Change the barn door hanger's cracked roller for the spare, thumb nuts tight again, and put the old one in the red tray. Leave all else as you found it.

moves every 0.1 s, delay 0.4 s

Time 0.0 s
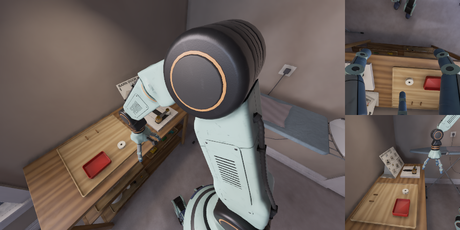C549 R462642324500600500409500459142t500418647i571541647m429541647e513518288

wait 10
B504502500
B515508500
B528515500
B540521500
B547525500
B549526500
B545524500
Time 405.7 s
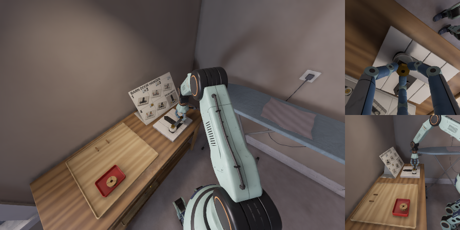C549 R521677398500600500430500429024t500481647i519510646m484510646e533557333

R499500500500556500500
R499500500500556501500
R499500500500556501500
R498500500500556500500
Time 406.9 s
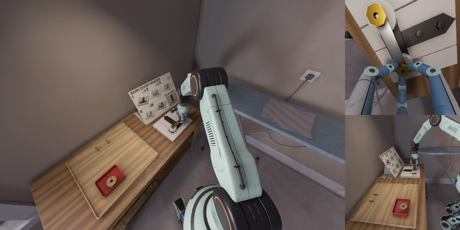C549 R522678397500600500514500599023t500481646i517510645m483509646e533557334

R499500502501557500500i487491493m516494493
R500500502500556500500
R500500502500556500500
R500500502500556500500
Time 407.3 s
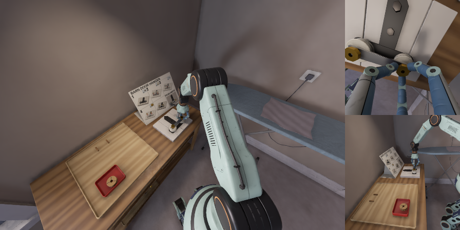C549 R521678397500600499583501556023t500481646i517510645m483509646e533558334

R500500501500552500500
R500500501500545500500
R501500501500536500500
R501500501500526500500
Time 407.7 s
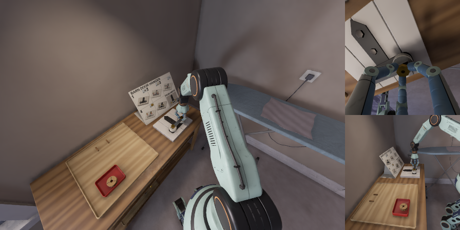C549 R521678397499600500597500475023t500481646i518510646m483510646e533557334

R501500501500516499500
hold
R501500500500501500500
hold
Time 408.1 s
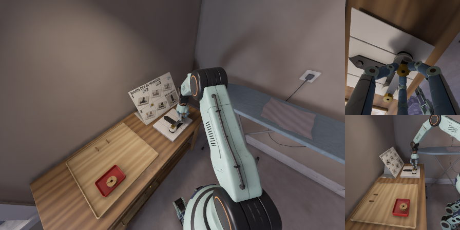C549 R521678397499600500565500424023t500481646i518510646m484510646e533557334

Ri485492493m514492492
Rt500507498i492496497m507496497
Rt500501500i500499500m501500500
Rt500498500i502501500m498501500
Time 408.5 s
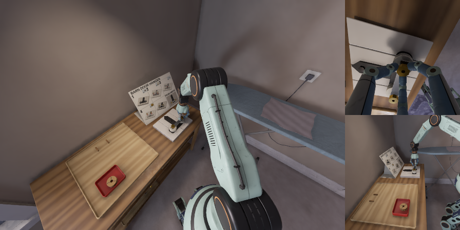C549 R521678397499600500557500418023t500481646i518510646m484510646e533558334

Rt500496500i504502500m497502500
Rt500492500i506504500m494504500
Rt500492499m493504500
Rt500495499i502502500m496503500
Rm498501500
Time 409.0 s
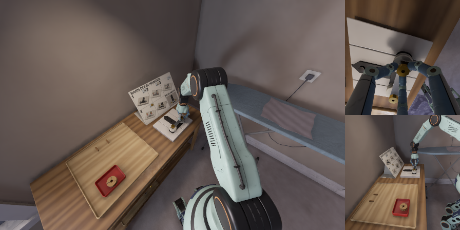C549 R521678397499600500557500418026t500480647i519511646m482510647e533557334

hold
hold
R500500500500492500500
R500500501501481500500
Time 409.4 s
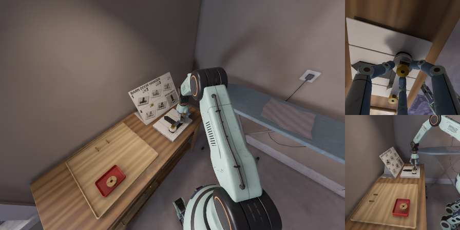C549 R521678397500600500557500418040t500472646i524514646m476514646e533557334

R500500501501470500500
R500500500500462500500
R500500500500453500500
R500500500500447500500
R500500500500445500500
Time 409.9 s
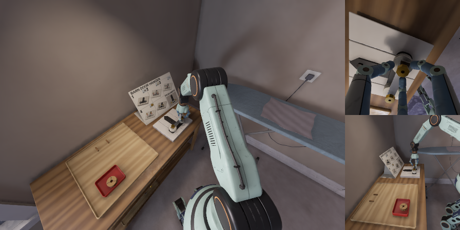C549 R521678398500600500568500427040t500472646i524514646m476514646e533557334

R500500500500444500500
R500500500500444500500
R500500500500445500500
R500500500500444500500
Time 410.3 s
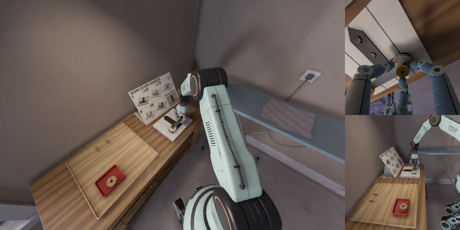C549 R521678398500600500599500485040t500472646i524514646m476514646e533557334

R500500500500443500500
R500500500500444500500
R500500500500445500500
R500500500500444500500
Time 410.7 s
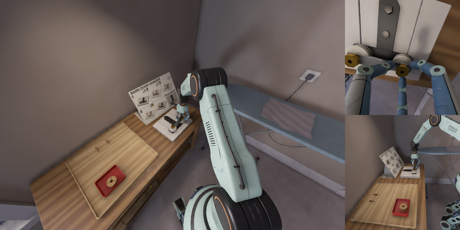C549 R521678398500600500578500563040t500472646i524514646m476514646e533558334

R500500500500444500500
R500500500500444500500
R500500500500444500500
R500500500500443500500
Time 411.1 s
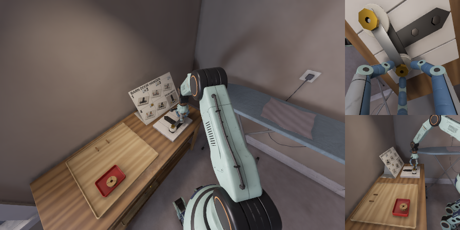C549 R521678398500600500505500600040t500472646i524514646m476514646e533557334

R500500500500444500500
R500500500500444500500
R500500500500444500500
R500500500501444500500
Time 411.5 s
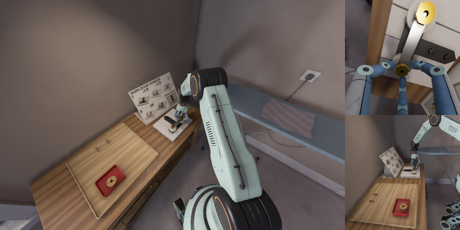C549 R521678398500600500429500570040t500472646i524514646m476514646e533557334

R500500500501444500500
R500500499500444500500
R500500499500445500500
R500500500500452500500
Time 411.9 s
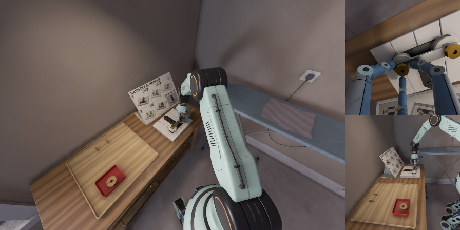C549 R521678398500600500400500495040t500472646i524514646m476514646e533558334

R500500501500460500500
R500500500500469500500
R500500500501479500500
R500500500501489500500
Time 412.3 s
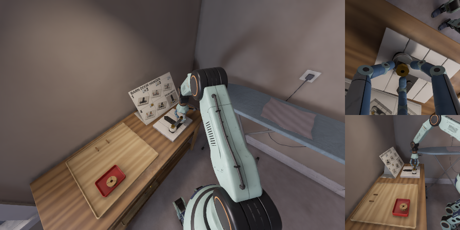C549 R521678397499600500437500423040t500472646i524514646m476514646e533557333

hold
hold
Rt500503500i497498500m504498500
hold
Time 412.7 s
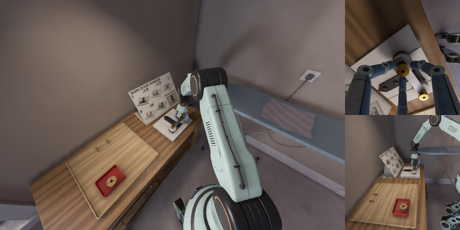C549 R521678398499600500479500402040t500472646i524514646m476514646e533557333

Rt500503500i497498500m504497500
Rt500503500i497498500m504497500
Rt500503500i497498500m504497500
Rt500503500i497498500m504498500
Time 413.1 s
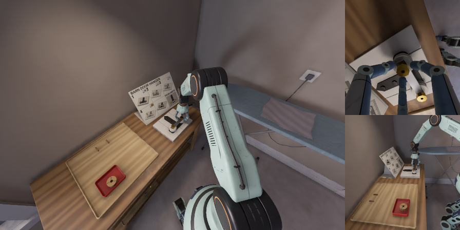C549 R521678398499600501483500402038t500473646i523514646m477513646e533557333

Rt500503501i497498501m504498500
Rt500503501i501500500m500500499
Rt500504501i501500500m500500499
Rt500501499i498499499m502499499
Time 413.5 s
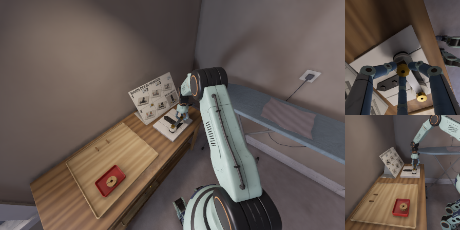C549 R521678398499600501482500402029t500477646i519512646m482510647e533557333

Rt500505498i491495497m509495497
Rt500509495i485491493m515491493
Rt500513494i482490491m518490491
hold
Rt500508497i488494495m512494495
hold
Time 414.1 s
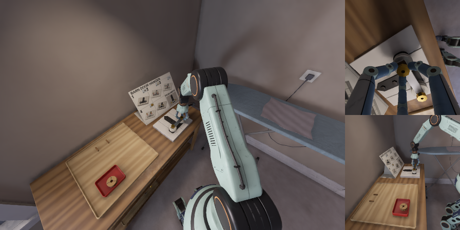C549 R521678398499600501482500402025t500480646i518511646m483509646e533557333

hold
R500500500500509500500
R500500500500519500500
R500500500500529500500
R500500500499538500500
R500500500499547500500
R500500500500553500500t500510495i485493493m513493493
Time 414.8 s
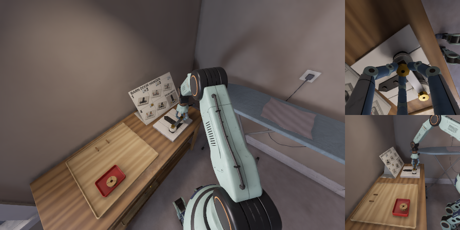C549 R521678398499600500474500404024t500481646i518510647m484509647e533557333

R500500500500555500500t500511495i484493492m515492492
R500500500500556500500t500512494i482492491m516492491
R500500500500557500500
R499500499500556500500
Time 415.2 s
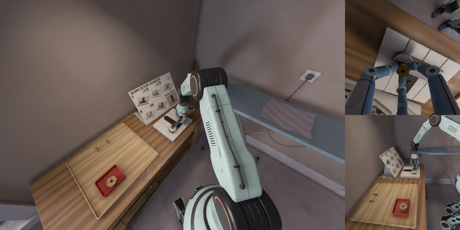C549 R521678398500600500423500436023t500480646i518510647m484509647e533558334

R499500499500556500500
R499500500499556500500
R499500500499556501500
R499500500500556500500
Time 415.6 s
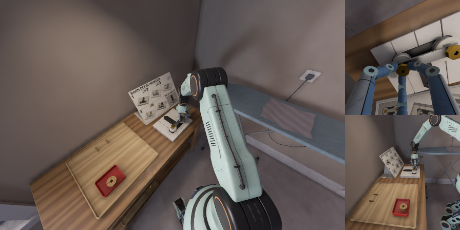C549 R522678398500600500401500515023t500480646i518510646m484508646e533557333

R499500500500556500500
R499500500500557500500
R499500500500557500500
R499500501500556500500
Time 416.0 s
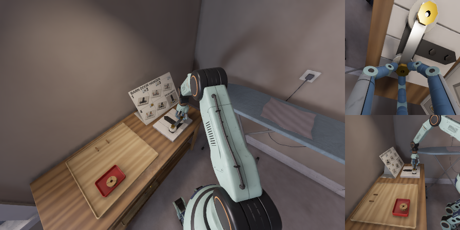C549 R522678398500600500444500583023t500480646i517510646m484508646e533558334

R499500501500555500500
R499500501500556500500
R499500501500556500500
R499500501501557500500
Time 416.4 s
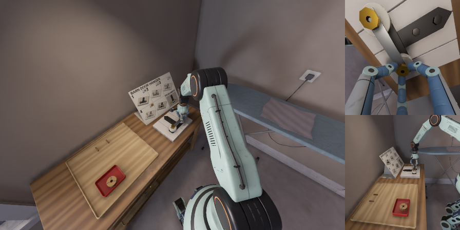C549 R522678397500600500525500597023t500480646i517510646m483508646e533558334

R499500501501556500500m518494492
R499500502500556500500
R500500502500556500500
R500500501500554500500
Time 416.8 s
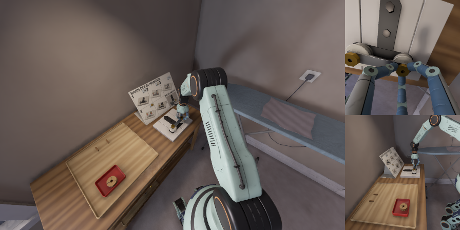C549 R522678397500600499588500547023t500480646i517510646m483508646e533558334

R500500501500548500500
R500500501500541500500
R500500501501530500500
R500500501501521500500
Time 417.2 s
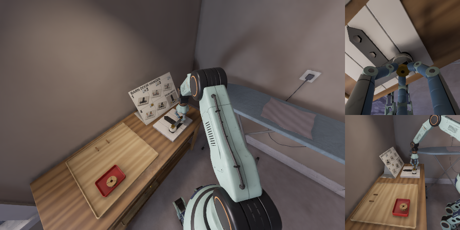C549 R521678397500600500594500466023t500481646i517510646m483509647e533558334

R500500500500511500500
hold
Rt499509496i486492492m515494492
Rt499507497i488493494m513495494
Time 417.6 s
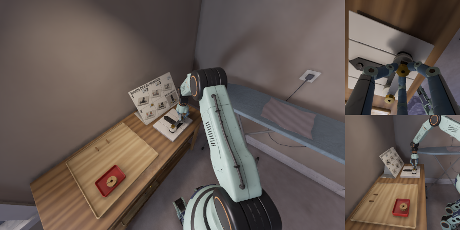C549 R521678397500600500562500422023t500481646i517510646m483509647e533558334

Rt500505498i491495496m510496496
Rt500502499i496498499m503499499
Rt500499500i500501500m499501500
Rt500497500i502502500m497502500
Rt500495500i504502500m496502500
Rt500492500i506503500m493505500
Rt500495500m494504500
Ri503501500m497502500
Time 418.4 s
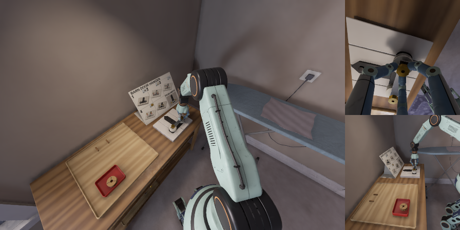C549 R521678397500600500557500418026t500479646i519511647m482510647e533558334

hold
hold
R500500500500492500500
R500500500500482500500
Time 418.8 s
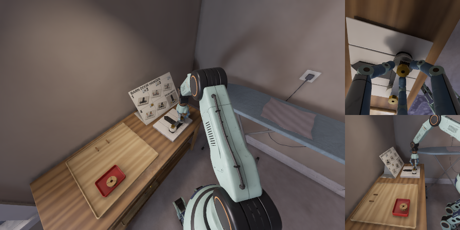C549 R521678397500600500557500418040t500472646i524514647m476514647e533558334

R500500500500470500500
R500500500500461500500
R500500500500453500500
R500500500500447500500
R500500500500445500500
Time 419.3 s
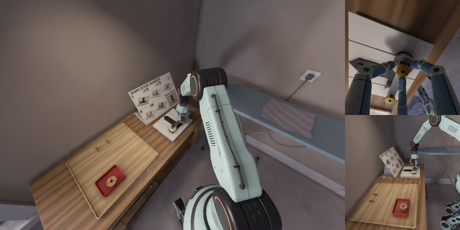C549 R521678397500600500567500426040t500472646i525514647m476514647e533558334

R500500500500444500500
R500500500500443501500
R500500501500444501500
R501500501500444500500
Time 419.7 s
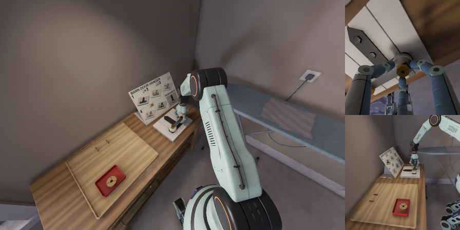C549 R521678397500600500599500485040t500472646i525514647m476514647e533558334

R500500500500444500500
R500500500500444500500
R500500500501445500500
R500500500500445500500
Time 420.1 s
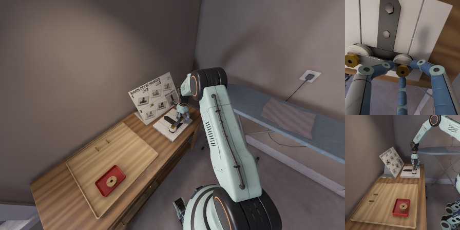C549 R521678398499600500578501563040t500472646i525514647m476514647e533558334

R500500500500444500500
R500500500500443500500
R500500500500444500500
R500500500500445500500
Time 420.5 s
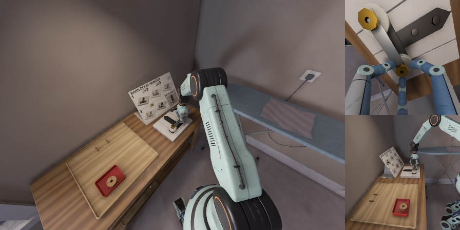C549 R521678398500600500505500600040t500472646i525514647m476514647e533558334

R500500500500445500500
R500500500500444500500
R500500500501444500500
R500500500501444500500
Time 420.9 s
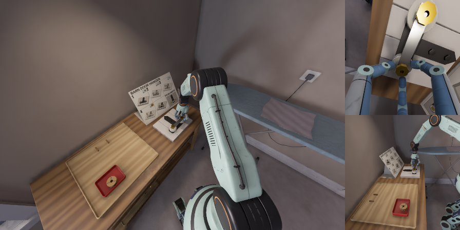C549 R521678398500600500429500570040t500472646i525514647m476514647e533558334

R500500500500444500500
R500500500500444500500
R500500500500445500500
R500500500501452500500
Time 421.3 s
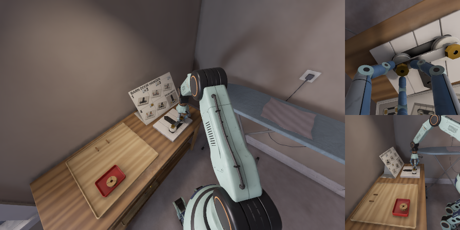C549 R521678398499600500400500495040t500472646i525514647m476514647e533558334

R500500500501460500500
R500500500500470500500
R500500500500479499500
R500500500500489500500
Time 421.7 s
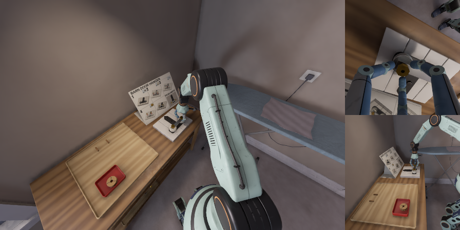C549 R521678398499600500437499423040t500472646i525514647m476514647e533558334

R500500499500496500500
Rt500500501
R500500500
Rt500504501i495498500m505498500
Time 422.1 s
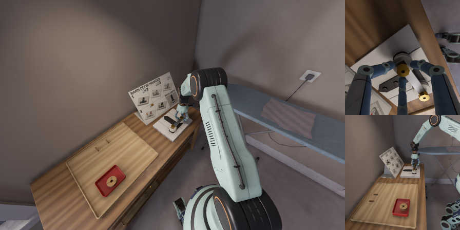C549 R521678398500600500479500402040t500472646i525514647m476514647e533558334

Rt500505500
Rt500506500i495498500m505497500
Rt500506500i495497500m505497500
Rt500506500i495497500m505497500
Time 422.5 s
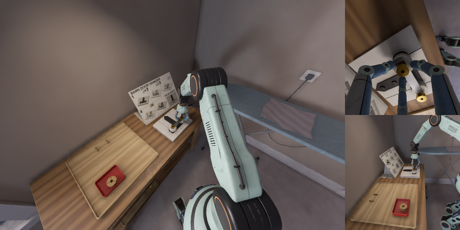C549 R521678398500600500483500402040t500472647i524514647m476514647e533558334

Rt500501500i495497500m505497500
Rt500506497i493496496m507496496
Rt500518491i479488487m520488487
Rt500528484i468482476m531482476
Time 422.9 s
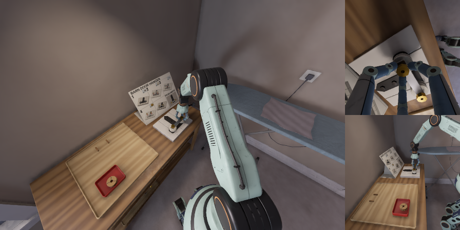C549 R521678398500600500482500402027t500479647i519511647m482511647e533558334

Rt500530482i465480473m534481473
Ri466480473
Rt500528483i466479473m533482474
Rm533483474
hold
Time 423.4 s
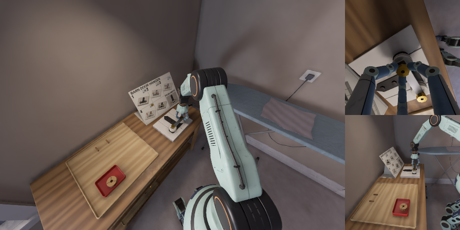C549 R521678398500600500483500402022t500481646i517510646m484509646e533558334

hold
R500499500500509500500
R500499500500519500500
R500499500500529500500
R500499500500538500500
R500499499500547500500
